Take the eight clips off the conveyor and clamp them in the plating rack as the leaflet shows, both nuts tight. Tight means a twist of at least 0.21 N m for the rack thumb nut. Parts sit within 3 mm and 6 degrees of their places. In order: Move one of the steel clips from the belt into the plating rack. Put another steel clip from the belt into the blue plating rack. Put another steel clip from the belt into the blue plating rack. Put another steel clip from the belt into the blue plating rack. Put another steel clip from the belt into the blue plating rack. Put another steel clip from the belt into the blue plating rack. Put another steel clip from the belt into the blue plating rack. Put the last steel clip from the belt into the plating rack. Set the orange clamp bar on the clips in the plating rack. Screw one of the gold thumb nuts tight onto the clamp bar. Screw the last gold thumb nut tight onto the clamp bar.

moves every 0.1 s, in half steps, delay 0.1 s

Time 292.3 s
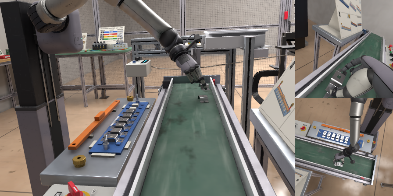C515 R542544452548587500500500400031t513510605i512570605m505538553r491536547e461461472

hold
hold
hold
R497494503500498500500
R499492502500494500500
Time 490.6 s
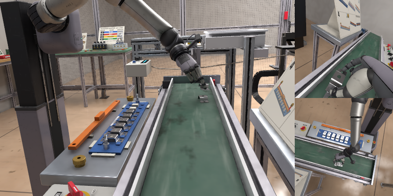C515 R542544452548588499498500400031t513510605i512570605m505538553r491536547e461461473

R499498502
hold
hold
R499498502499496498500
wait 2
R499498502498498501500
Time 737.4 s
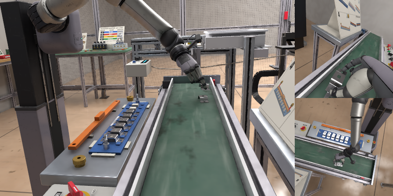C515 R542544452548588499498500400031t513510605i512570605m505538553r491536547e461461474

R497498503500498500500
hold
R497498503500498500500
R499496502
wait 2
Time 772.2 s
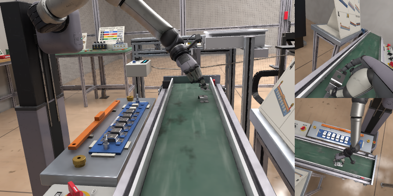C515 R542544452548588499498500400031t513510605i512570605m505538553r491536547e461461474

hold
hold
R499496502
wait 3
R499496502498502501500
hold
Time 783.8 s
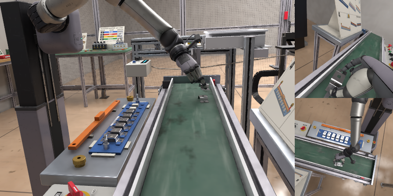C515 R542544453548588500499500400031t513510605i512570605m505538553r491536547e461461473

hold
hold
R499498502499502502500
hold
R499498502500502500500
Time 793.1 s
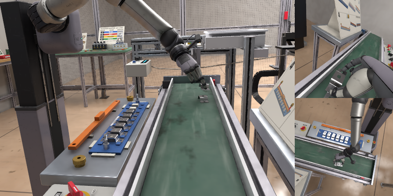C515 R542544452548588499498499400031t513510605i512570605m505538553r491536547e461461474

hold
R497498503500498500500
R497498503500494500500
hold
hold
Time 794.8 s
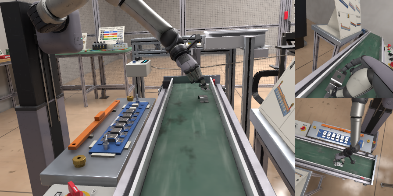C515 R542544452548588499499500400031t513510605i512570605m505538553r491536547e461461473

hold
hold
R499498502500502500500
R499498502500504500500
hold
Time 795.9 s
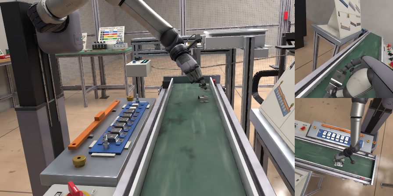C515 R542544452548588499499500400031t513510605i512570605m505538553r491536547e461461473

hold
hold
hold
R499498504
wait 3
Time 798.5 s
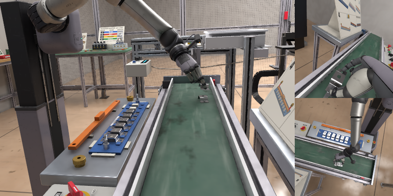C515 R542544452548588499499500400031t513510605i512570605m505538553r491536547e461461473

hold
R499498502
hold
hold
R499498502499498502500
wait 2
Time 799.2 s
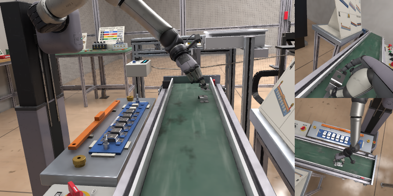C515 R542544452548588500499500400031t513510605i512570605m505538553r491536547e461461473

hold
hold
R499496502499500498500
hold
hold
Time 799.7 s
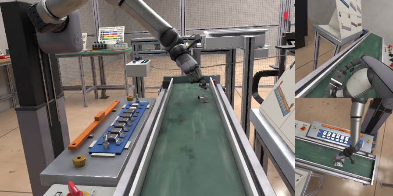C515 R542544453548588500500500400031t513510605i512570605m505538553r491536547e461461473

hold
R499498502500502500500
hold
hold
hold
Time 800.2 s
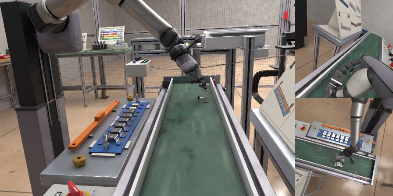C515 R542544452548588500499500400031t513510605i512570605m505538553r491536547e461461473

hold
R496496501500502500500
hold
hold
R499498502
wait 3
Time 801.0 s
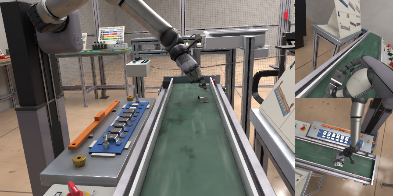C515 R542544452548588499498500400031t513510605i512570605m505538553r491536547e461461473

hold
R499498504499498498500
hold
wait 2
R498496501
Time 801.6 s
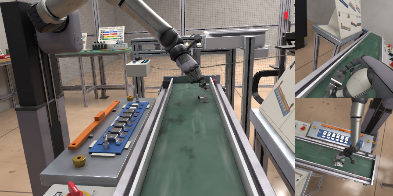C515 R542544453548588500499500400031t513510605i512570605m505538553r491536547e461461473

hold
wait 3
R499498502499500502500
hold
hold
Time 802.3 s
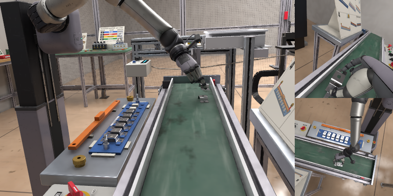C515 R542544452548588499499500400031t513510605i512570605m505538553r491536547e461461473

hold
hold
R497496505499498498500
hold
hold
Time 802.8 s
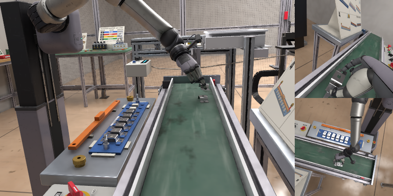C515 R542544452548588499499500400031t513510605i512570605m505538553r491536547e461461473

hold
R498498501502502499500
hold
hold
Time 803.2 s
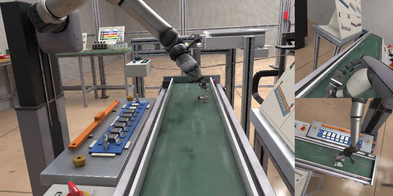C515 R542544453548588500499500400031t513510605i512570605m505538553r491536547e461461473

R499498502
hold
hold
hold
R499498502498500501500
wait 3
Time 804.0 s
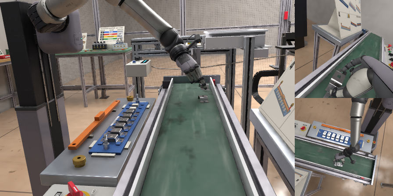C515 R542544452548588499499500400031t513510605i512570605m505538553r491536547e461461473

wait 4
R501496502500502500500
hold
R499498502500502500500
R499498502
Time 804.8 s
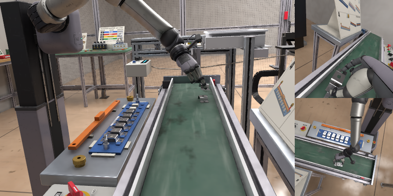C515 R542544452548588499498500400031t513510605i512570605m505538553r491536547e461461473

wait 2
R499494502500498500500
R497492503500496500500
R497494503499494498500
R497500503499494498500
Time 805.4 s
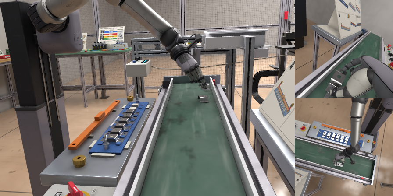C515 R542544452548588499499500400031t513510605i512570605m505538553r491536547e461461473

hold
hold
hold
hold
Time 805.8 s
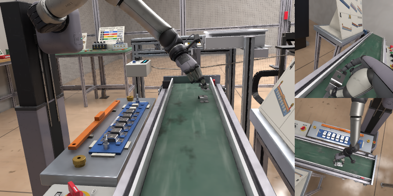C515 R542544453548588501502500400031t513510605i512570605m505538553r491536547e461461473

R499498502500502500500
hold
R499498502500502500500
hold
hold
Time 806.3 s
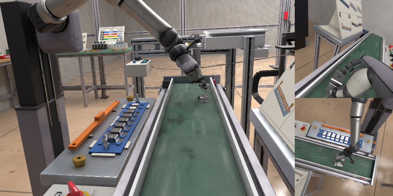C515 R542544452548588500500500400031t513510605i512570605m505538553r491536547e461461473

R499496502500502500500
R499496502500504500500
hold
hold
hold
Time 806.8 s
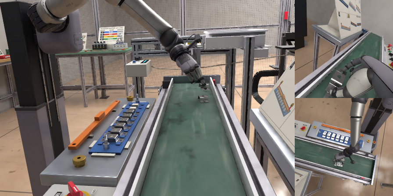C515 R542544452548588500499500400031t513510605i512570605m505538553r491536547e461461473

hold
hold
hold
R499498504498500501500
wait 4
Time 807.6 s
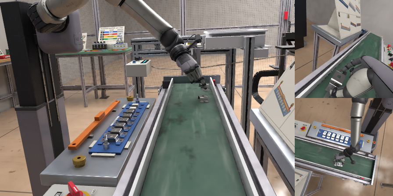C515 R542544453548588499499499400031t513510605i512570605m505538553r491536547e461461474

R499496502500498500500
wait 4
R496498501
hold
hold
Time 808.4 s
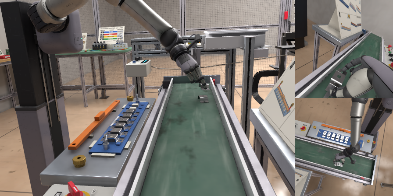C515 R542544453548588499500500400031t513510605i512570605m505538553r491536547e461461473

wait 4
R499498502502502499500
hold
hold
hold
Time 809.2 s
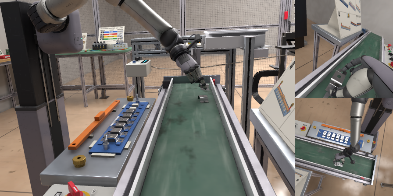C515 R542544452548588500499501400031t513510605i512570605m505538553r491536547e461461473

R501496502
hold
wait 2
R499498502498500499500
hold
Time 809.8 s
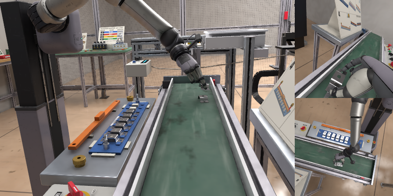C515 R542544452548588500499501400031t513510605i512570605m505538553r491536547e461461473

hold
hold
R497498503
R497498503500498500500
hold
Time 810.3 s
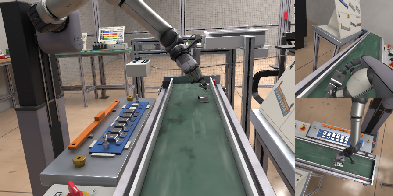C515 R542544452548588499499500400031t513510605i512570605m505538553r491536547e461461473

hold
hold
R497496503
R497496503500498500500
hold
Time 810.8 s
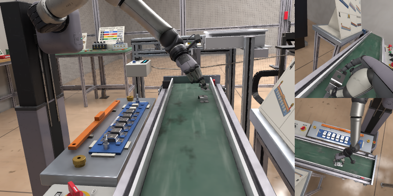C515 R542544452548588500500500400031t513510605i512570605m505538553r491536547e461461473

hold
hold
hold
R501498502500502500500
hold
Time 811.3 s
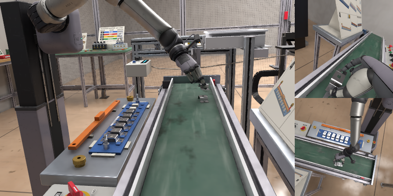C515 R542544453548588500500500400031t513510605i512570605m505538553r491536547e461461473

hold
hold
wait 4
R499496502500502500500
hold
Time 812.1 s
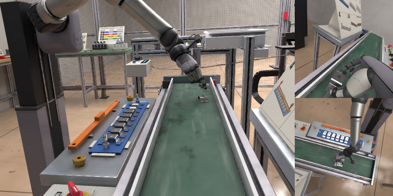C515 R542544452548588500500500400031t513510605i512570605m505538553r491536547e461461473

hold
hold
R497498503498498501500
hold
hold
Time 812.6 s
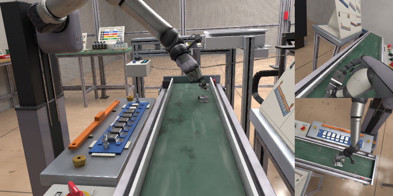C515 R542544452548588499499500400031t513510605i512570605m505538553r491536547e461461473

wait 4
R499498502
R499498502502500499500
hold
hold
hold
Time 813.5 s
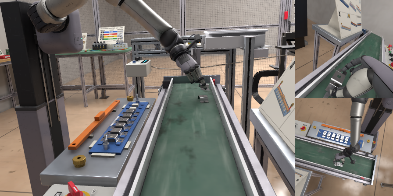C515 R542544452548588500500500400031t513510605i512570605m505538553r491536547e461461473

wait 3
R499498502498500499500
hold
R499498502
hold
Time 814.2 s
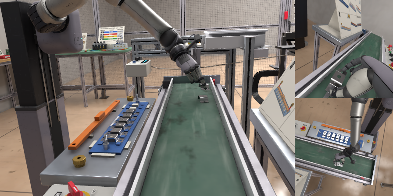C515 R542544452548588499500500400031t513510605i512570605m505538553r491536547e461461473

hold
R499496502500502500500
hold
R499496502500502500500
hold
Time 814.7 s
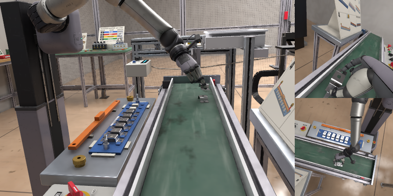C515 R542544452548588499499500400031t513510605i512570605m505538553r491536547e461461473

hold
R499498502500502500500
R499498504
hold
hold
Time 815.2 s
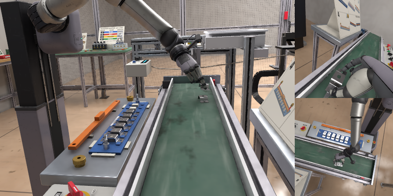C515 R542544452548588499498500400031t513510605i512570605m505538553r491536547e461461474

hold
hold
R498498501500498500500
hold
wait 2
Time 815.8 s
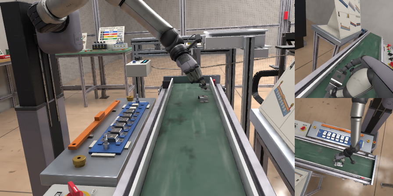C515 R542544452548588499498500400031t513510605i512570605m505538553r491536547e461461473

hold
R499496502500498500500
hold
hold
hold
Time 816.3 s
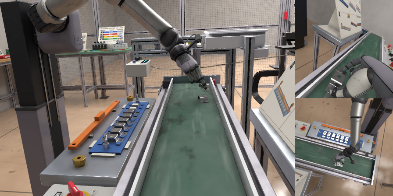C515 R542544452548588500499500400031t513510605i512570605m505538553r491536547e461461473

hold
hold
hold
hold
hold
hold
R497498503
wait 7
R499498502500502500500
hold
hold
hold
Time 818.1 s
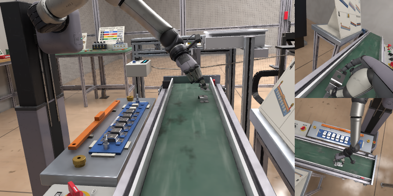C515 R542544452548588499498500400031t513510605i512570605m505538553r491536547e461461473

R499496502
R499496502498498499500
hold
hold
R499498502500500500500
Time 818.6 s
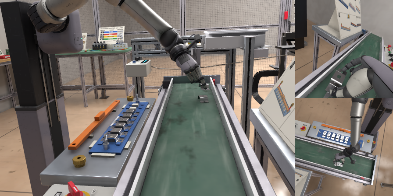C515 R542544452548588499499499400031t513510605i512570605m505538553r491536547e461461473

hold
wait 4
R499496502500502500500
hold
hold
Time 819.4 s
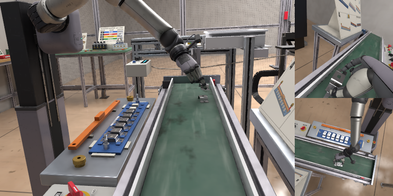C515 R542544452548588499499499400031t513510605i512570605m505538553r491536547e461461473

R499498502
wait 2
R499498502500498500500
R499498502502496499500
hold
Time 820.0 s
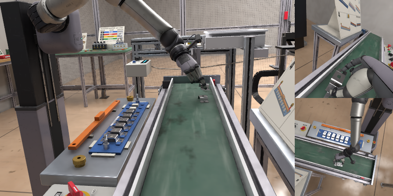C515 R542544452548588499499500400031t513510605i512570605m505538553r491536547e461461473

R497496503500498500500
hold
hold
R499498502
hold
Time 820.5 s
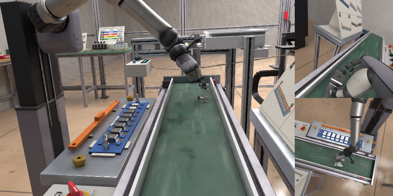C515 R542544452548588500500500400031t513510605i512570605m505538553r491536547e461461473

hold
R499498502500502500500
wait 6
R501496502
hold
